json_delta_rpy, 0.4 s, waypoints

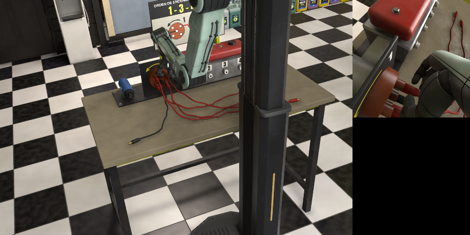R 158 -565 129, 43 -14 -89, -90 -5 -42, 16, tips 22 32 129, 23 81 130, 8 53 88, -13 49 78. Base. Camera 458 1224 1074, -15 -82 -55, -97 24 -9

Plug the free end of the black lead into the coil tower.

{"arm": {"position": {"x": -3.7, "y": 29.3, "z": 40.2}, "rotation": {"roll": -0.3, "pitch": 0.2, "yaw": 1.9}, "grip": 0.13, "thumb": {"thumb_x": -0.1, "thumb_y": 0.0, "thumb_z": -0.1}, "index": {"index_x": 0.3, "index_y": 0.3, "index_z": -0.2}, "middle": {"middle_x": 0.0, "middle_y": -0.3, "middle_z": 1.3}, "ring": {"ring_x": 0.0, "ring_y": -1.0, "ring_z": 1.5}}, "base": {"forward": 0.1, "left": 0.0, "turn_left": 0.0}}
